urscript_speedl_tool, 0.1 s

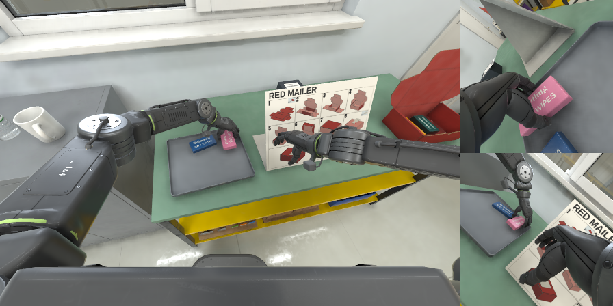R 174 452 324, -17 98 10, -45 -17 88, 65, tips 13 0 104, 17 78 105, 3 79 105, -11 79 102, -24 80 90. L -11 567 484, -2 100 7, -97 0 -22, 51, tips 13 -7 105, 17 -70 105, 3 -70 105, -10 -70 102, -23 -71 93. Base. Head 0 54. Camera 1361, 0 81 58, 100 0 0

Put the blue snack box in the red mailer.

speedl(in_tool([0.036, 0.024, 0.012, 0.00, 0.00, 0.00]), a=5) # right
rq_move(47) # right
set_thumb([0.000, 0.000, 0.000]) # right
set_index([0.000, 0.000, 0.000]) # right
set_middle([0.000, 0.000, 0.000]) # right
set_ring([0.000, 0.000, 0.000]) # right
set_little([0.000, 0.000, 0.000]) # right
speedl(in_tool([0.043, 0.118, -0.119, -0.01, -0.01, -0.15]), a=5) # left
rq_move(142) # left
set_thumb([0.000, 0.000, 0.000]) # left
set_index([0.000, 0.000, 0.000]) # left
set_middle([0.000, 0.000, 0.000]) # left
set_ring([0.000, 0.000, 0.000]) # left
set_little([0.000, 0.000, 0.000]) # left
set_base([0.000, 0.000, 0.00])
set_head([0.00, 0.00])
